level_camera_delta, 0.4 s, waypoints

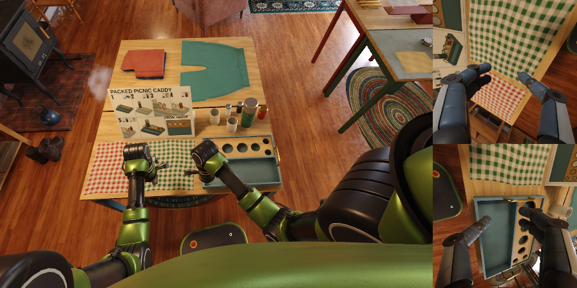R -51 856 312, -11 92 38, -17 -40 90, 46, tips 0 -32 146, 12 31 147, -12 31 147. L -283 877 323, -7 91 40, 18 41 -90, 45, tips 0 32 145, 12 -31 146, -12 -31 146. Base. Camera 1813, 0 89 46, 100 0 0

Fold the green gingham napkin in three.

R501500500500500500500t500500500i500500500m500500500 L500500500500500500501t500500500i500500500m500500500 B549582448
